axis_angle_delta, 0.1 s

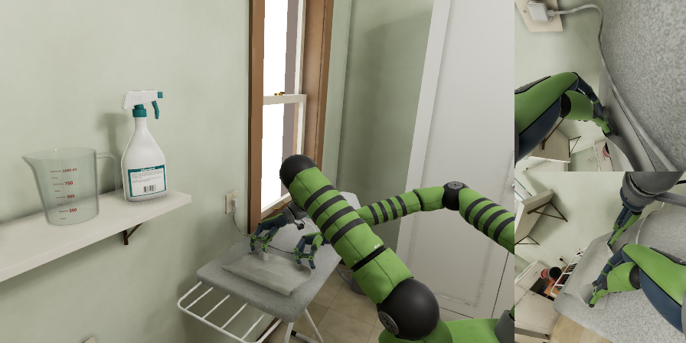R 456 302 908, -73 53 -42, 60 80 -5, 16, tips 16 18 147, 15 64 144, 6 33 76. L 571 440 910, -65 55 -53, -66 -75 4, 16, tips 16 -18 147, 15 -65 144, 6 -33 74. Camera -413 670 1487, 94 -21 -27, -21 -98 1

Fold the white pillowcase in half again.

right position: 0.8 -1.4 0.2; rotation: -0.52 0.16 0.84 0.1; gripper: 1.7; thumb: -0.1 -0.1 0.0; index: -0.1 0.1 0.0; middle: 0.0 0.0 0.2
left position: 1.4 -0.8 0.2; gripper: 1.7; thumb: -0.1 0.1 0.0; index: 0.0 0.0 0.0; middle: 0.1 0.0 0.3
